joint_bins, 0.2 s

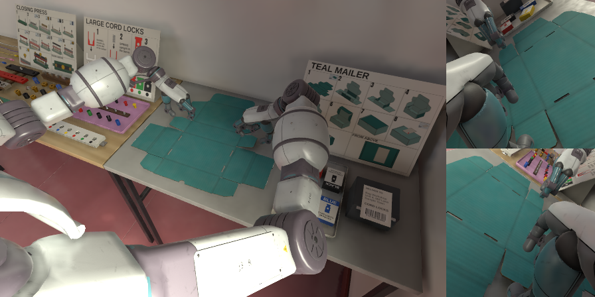R joints 58 29 -32 68 83 -85 -77, 758 -202 845, 1 10 -100, -3 99 10, 35, tips 23 20 140, 23 96 142, 8 54 93. L joints 60 25 -39 71 82 -78 -67, 758 98 847, 0 -11 -99, -2 99 -11, 35, tips 23 -20 140, 23 -96 142, 8 -54 93. Torso joints 523. Base. Camera 109 -414 1548, 59 30 -74, 42 -90 -3

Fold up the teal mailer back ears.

127 126 128 123 127 130 124 75 128 128 128 128 128 128 128 128 128 125 131 130 125 129 129 122 75 128 128 128 128 128 128 128 128 128 128 128 128 128
